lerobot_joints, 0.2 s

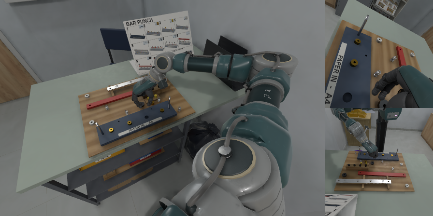R joints 56 86 -66 105 107 -52 -35, 459 -336 861, -6 2 -100, 70 71 -3, 22, tips 15 28 124, 24 65 126, 6 65 125, -10 41 66, -21 39 59. Torso joints 629. Base. Camera 103 -63 1347, 43 -48 -76, -75 -67 0
{"j1.pos": 55.9, "j2.pos": 85.6, "j3.pos": -65.9, "j4.pos": 104.6, "j5.pos": 106.9, "j6.pos": -51.7, "j7.pos": -34.5, "grip.pos": 23, "thumb_x.pos": 15.2, "thumb_y.pos": 28.0, "thumb_z.pos": 124.4, "index_x.pos": 24.0, "index_y.pos": 65.4, "index_z.pos": 125.6, "middle_x.pos": 6.3, "middle_y.pos": 65.2, "middle_z.pos": 125.2, "ring_x.pos": -9.9, "ring_y.pos": 40.7, "ring_z.pos": 65.9, "little_x.pos": -21.0, "little_y.pos": 39.4, "little_z.pos": 59.4, "t1.pos": 629.5, "forward.pos": 0.0, "left.pos": 0.0, "turn_left.pos": 0.0}

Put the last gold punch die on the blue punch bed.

{"j1.pos": 56.7, "j2.pos": 80.5, "j3.pos": -64.0, "j4.pos": 92.6, "j5.pos": 115.8, "j6.pos": -66.2, "j7.pos": -58.1, "grip.pos": 24, "thumb_x.pos": 15.2, "thumb_y.pos": 27.7, "thumb_z.pos": 124.9, "index_x.pos": 23.8, "index_y.pos": 66.1, "index_z.pos": 125.6, "middle_x.pos": 6.3, "middle_y.pos": 65.8, "middle_z.pos": 125.2, "ring_x.pos": -9.9, "ring_y.pos": 40.6, "ring_z.pos": 65.0, "little_x.pos": -20.6, "little_y.pos": 38.6, "little_z.pos": 59.8, "t1.pos": 629.5, "forward.pos": 0.0, "left.pos": 0.0, "turn_left.pos": 0.0}
